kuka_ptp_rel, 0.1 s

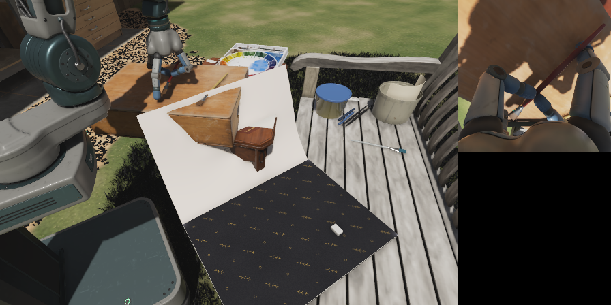R joints -25 -4 5 130 0 45 74, 461 206 316, 0 0 -100, 71 -71 0, 2, tips 0 -10 128, 102 0 153, 0 11 128, -102 0 153. Torso joints 405. Camera 290 -564 705, 30 66 -69, 88 -47 -6

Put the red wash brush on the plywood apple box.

PTP_REL {A1 -0.01, A2 0.01, A3 0.23, A4 0.04, A5 0.00, A6 -0.27, A7 0.00}
GRIP(0.0)
